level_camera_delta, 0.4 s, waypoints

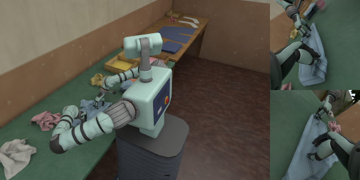R -247 992 1109, 0 100 0, -77 0 -64, 35, tips 12 15 104, 18 64 105, 3 63 105. L -330 989 944, 0 100 0, -29 0 -96, 0, tips 12 -32 105, 19 -43 106, 5 -37 103. Base. Camera 1016, 1 60 80, 100 -2 0

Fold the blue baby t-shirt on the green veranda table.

R500505500500500500501t500500500i500500500m500500500 L500500500t505467483i496522488m500506496 B500500500
